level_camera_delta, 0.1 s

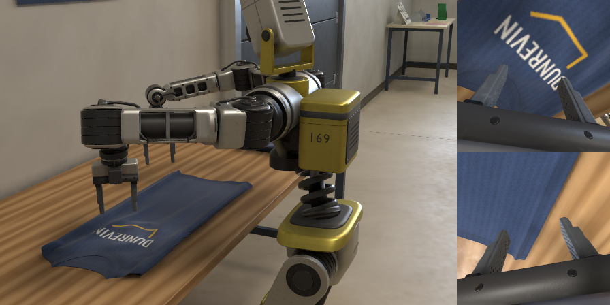R -226 559 1791, 2 100 0, -98 2 -18, 70. L -287 558 1385, 1 100 0, 98 -2 18, 70. Base. Camera 1457, 0 29 96, 100 1 0

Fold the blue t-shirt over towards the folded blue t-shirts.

R490500478500485502500 L530500515500485501500 B500500500
